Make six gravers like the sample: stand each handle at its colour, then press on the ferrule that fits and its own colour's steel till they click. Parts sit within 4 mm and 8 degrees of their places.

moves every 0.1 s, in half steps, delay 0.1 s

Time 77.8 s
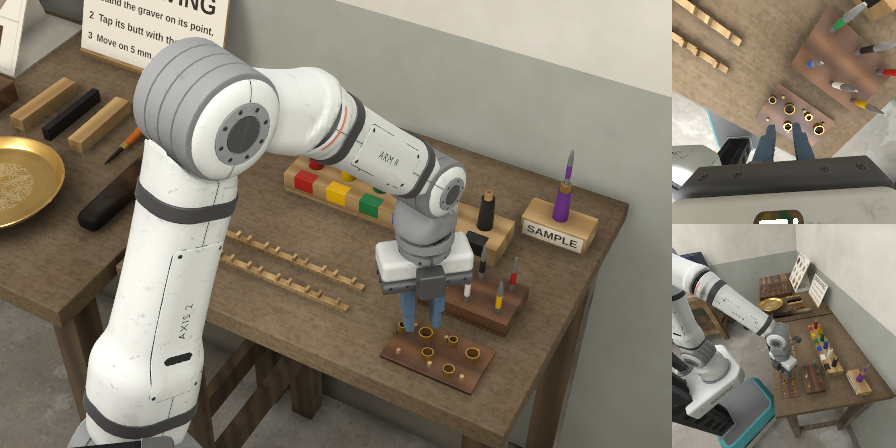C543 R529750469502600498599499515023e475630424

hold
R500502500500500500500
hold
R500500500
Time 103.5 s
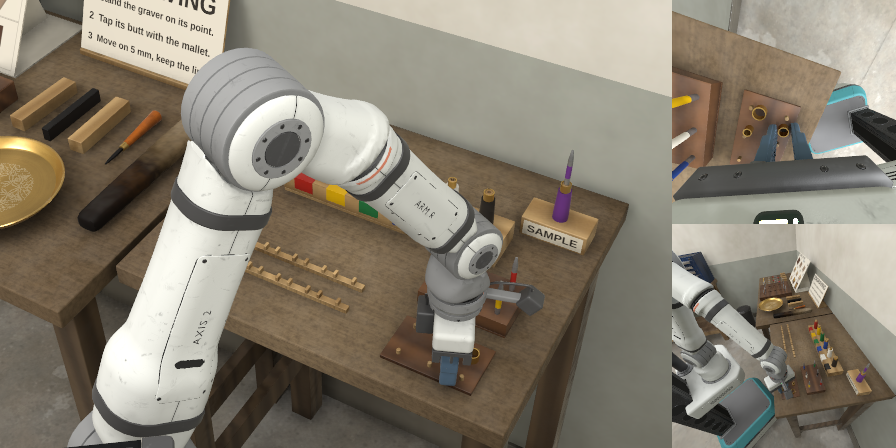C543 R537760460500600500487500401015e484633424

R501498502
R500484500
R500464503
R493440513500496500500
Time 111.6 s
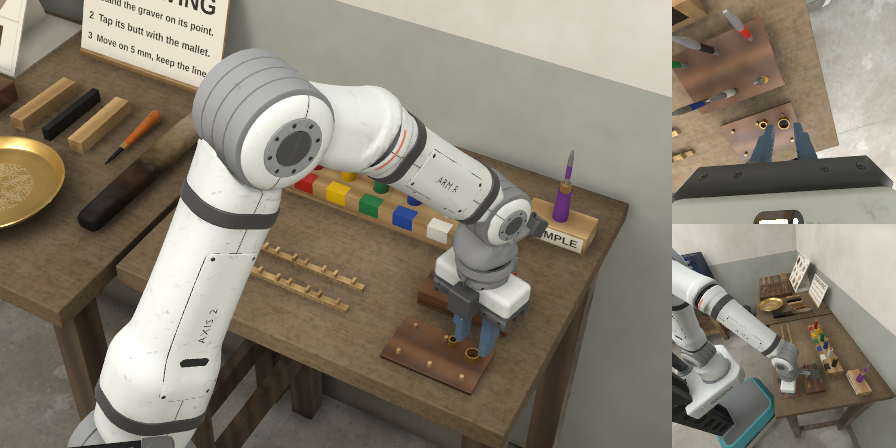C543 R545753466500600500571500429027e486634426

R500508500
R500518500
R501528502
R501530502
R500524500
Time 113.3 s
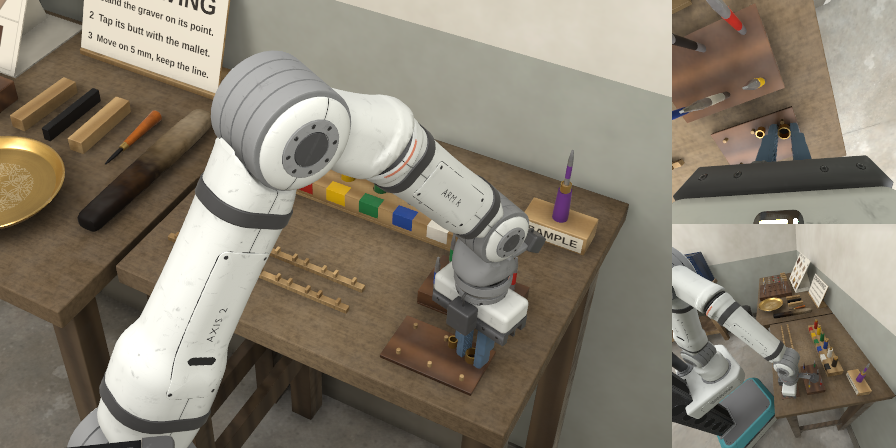C543 R545759466500600500571500429017e488635428

R495416507
R485406527500498500500
R470412549498496501500
R455436576498492501500
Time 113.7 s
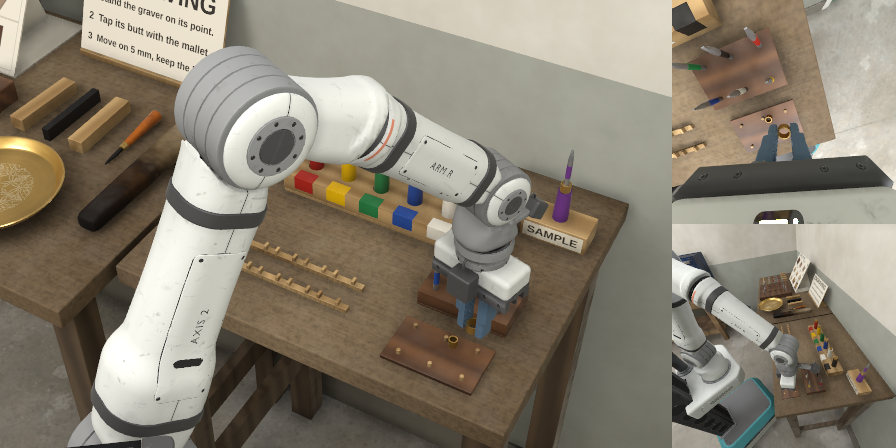C543 R544745468501600500571500430017e481632424

R448460592500490500500
R441480600501490502500
R441486603501490502500
R440486601501490502500
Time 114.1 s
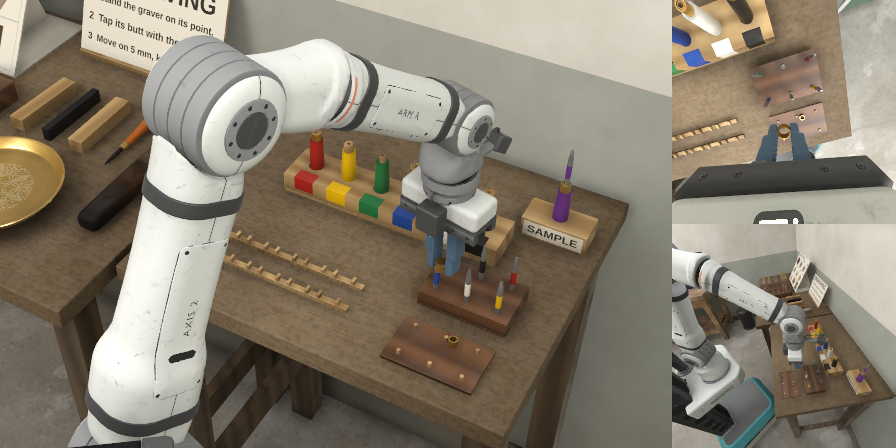C543 R532735488500600500576499435017e475632430

R440486601501490502500
R440486601501490502500
R441486603500490500500
R441486603500490500500
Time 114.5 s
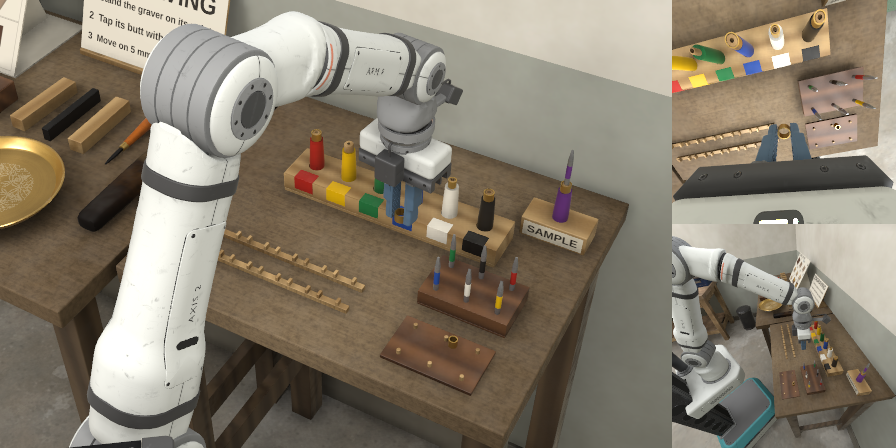C543 R520732509500600500580500440017e473634439

R441486603501490502500
R444488603501490502500
R446492603503490500500
R462506604502490499500
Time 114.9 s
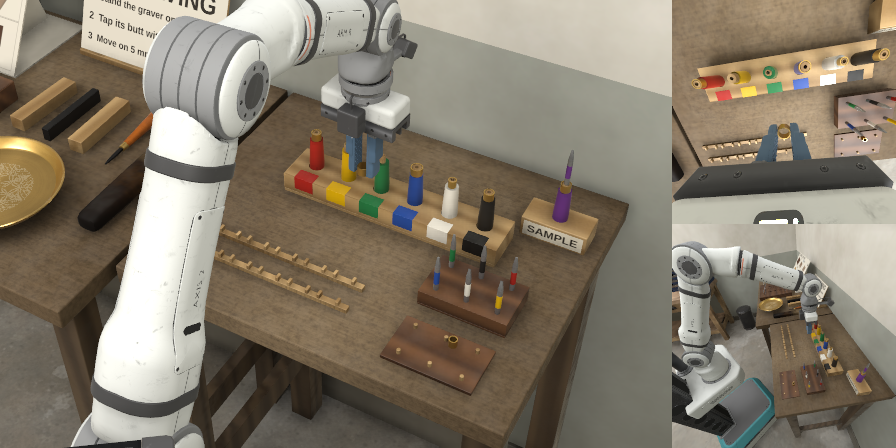C543 R508729530500600499584500446017e471640451

R482522600
R500530581501496502500
R509528554
R510516525
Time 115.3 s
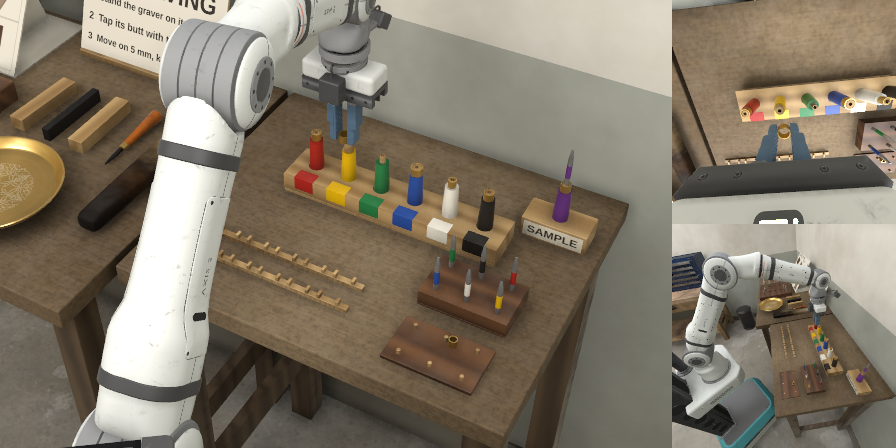C543 R505732547500600499586499449017e473648463

hold
hold
hold
hold
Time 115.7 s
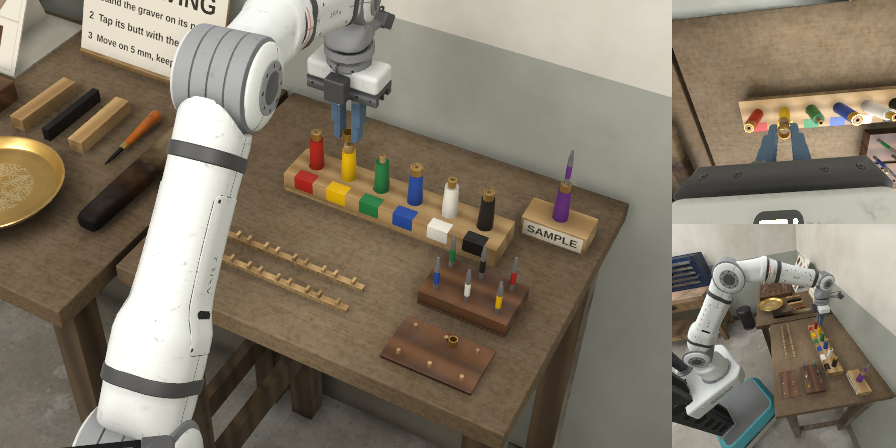C543 R506735550500600500586500450017e474651466

R500500500
R501502502
R501504502
R503506500
R502508499
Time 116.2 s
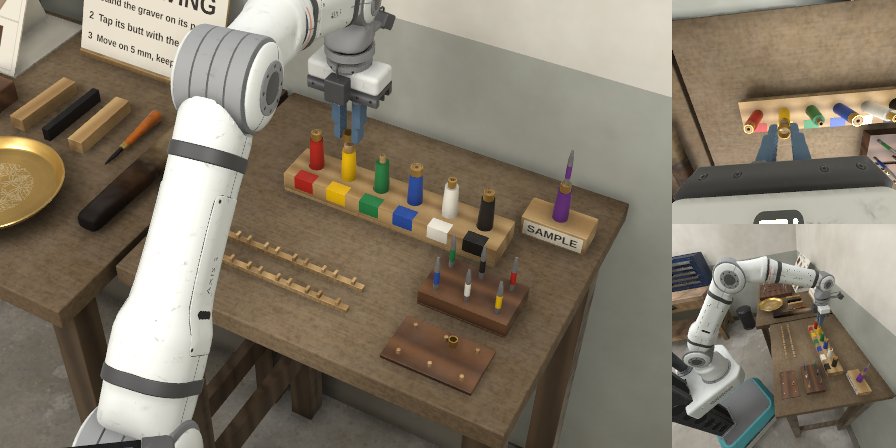C543 R506735550500600500586500450017e474651466

R502510499
R500512500
R500512500
R500512500
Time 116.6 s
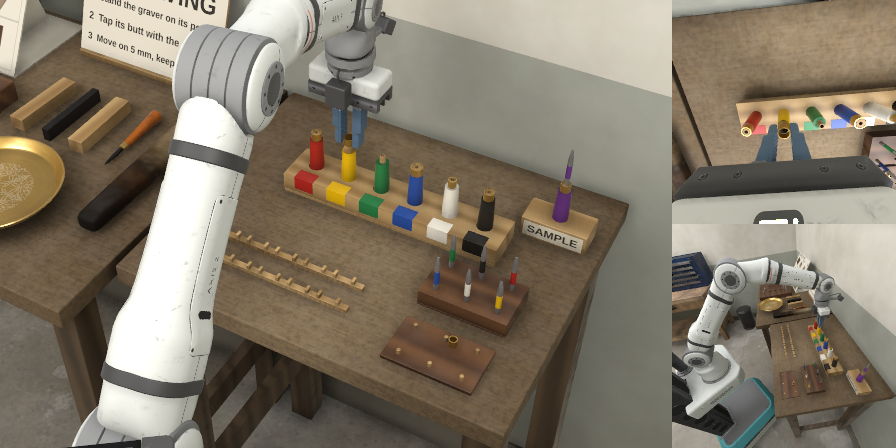C543 R506737550500600500586500450017e475652466

R500512500
R500512500
R499512498
R499512498
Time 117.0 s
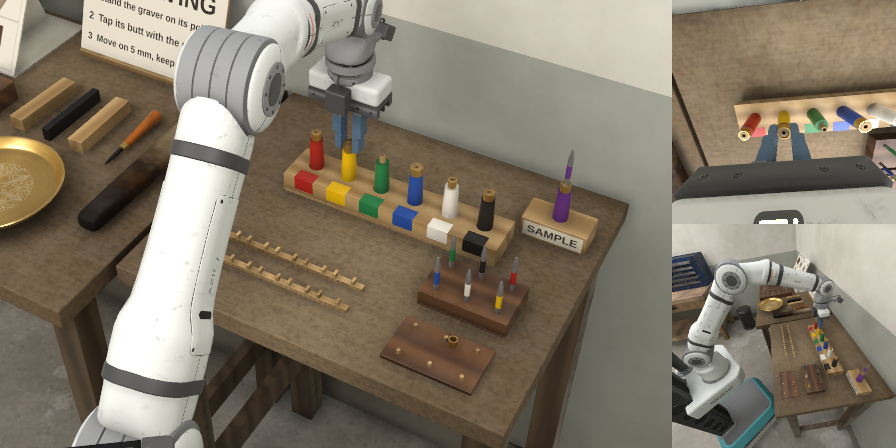C543 R506740550500600500586500450017e475652467

hold
R500508500
R500506500
R500502500
R500500500
hold
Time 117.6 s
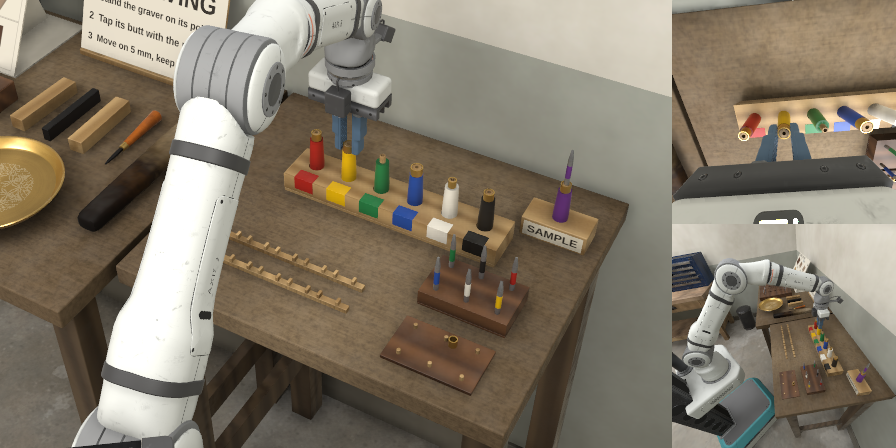C543 R506740550500600500586500450017e475652467

hold
R500500500500500500514
R500500500500500500513
hold
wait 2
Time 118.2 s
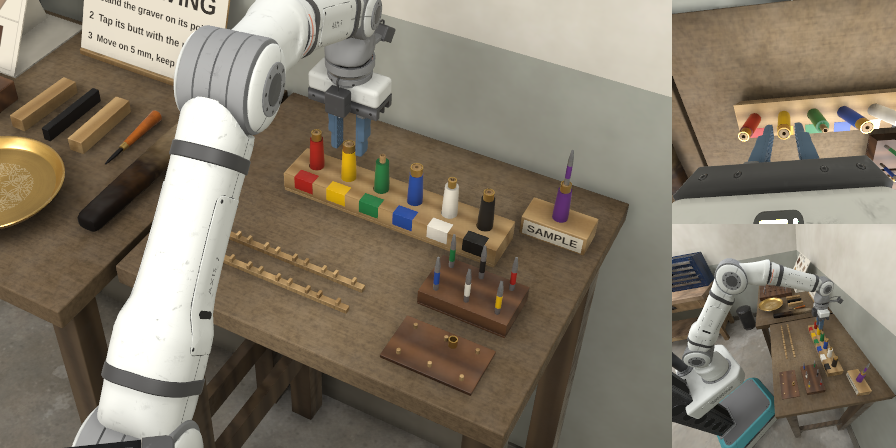C543 R506740550500600500586500450030e475652467

hold
R499494496
R494482489
R491464479
R489444463
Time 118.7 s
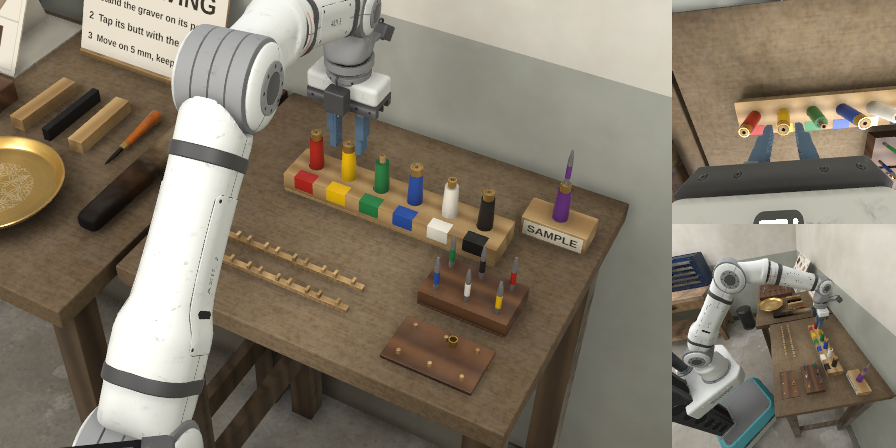C543 R505737548500600500586500450030e474650465

R494440444500500500503
R515458422
R535482406498500501495
R551500396
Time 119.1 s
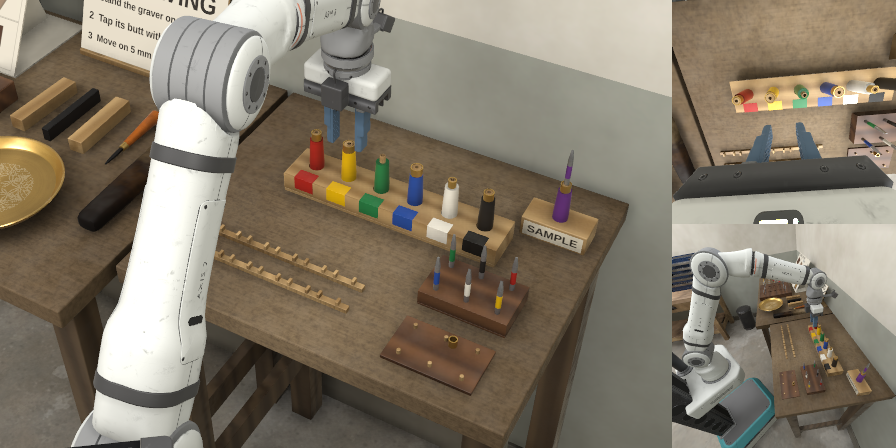C543 R506729536500600501586500450033e472643456

R554504394500500500493
R556506393
R556506393499500498500
R554506394
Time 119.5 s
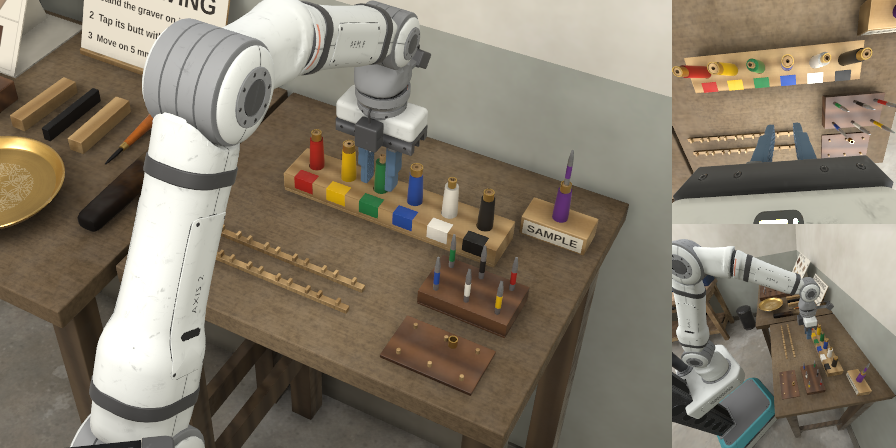C543 R519730512500600501586501450026e473634439

R554506394497500500497
R556506393
R556506393
R555506395
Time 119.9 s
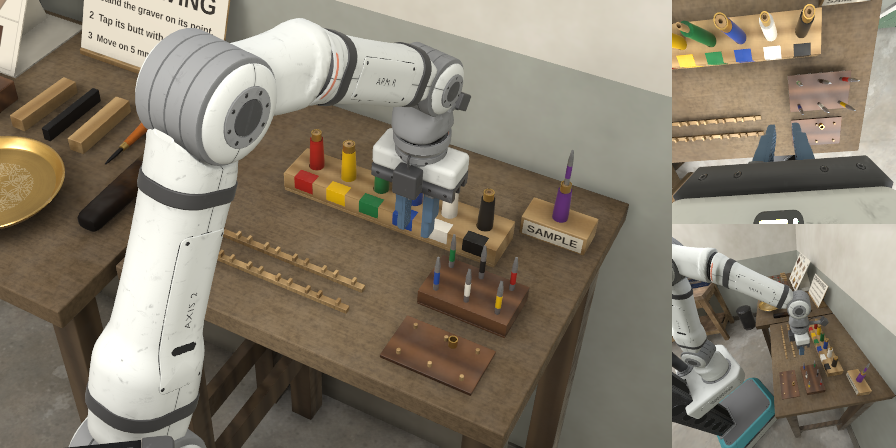C543 R528731493500600500586500450023e474632431

R552512401
R542528418
R531550442499500498503
R516576469
